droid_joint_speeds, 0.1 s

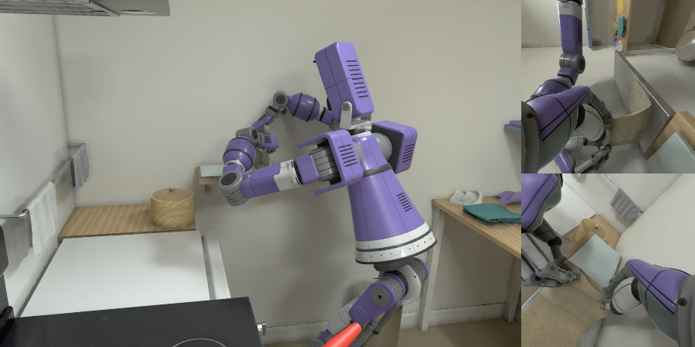R joints 120 27 -74 70 88 -79 -12, 617 -86 286, 1 -18 -98, 60 79 -14, 0, tips 15 39 125, 24 50 126, 4 50 126, -13 47 122. L joints 86 35 -49 106 94 -50 -83, 536 -35 278, 68 -51 -53, 52 84 -14, 0, tips 15 -45 121, 21 -57 125, 4 -55 124, -13 -53 122. Torso joints 448. Base. Camera -721 1261 724, 68 -68 -29, -70 -71 2

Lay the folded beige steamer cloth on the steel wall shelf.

[0.00, 0.48, -0.16, 0.57, 0.19, 0.49, 0.08, 1.00, 0.000, 0.000, 0.000, 0.000, 0.000, 0.000, 0.000, 0.000, 0.000, 0.000, 0.000, 0.000, 0.22, -0.04, -0.23, 0.18, -0.37, -0.07, 0.32, 1.00, 0.000, 0.000, 0.000, 0.000, 0.000, 0.000, 0.000, 0.000, 0.000, 0.000, 0.000, 0.000, -0.005, 0.000, 0.000, 0.00]
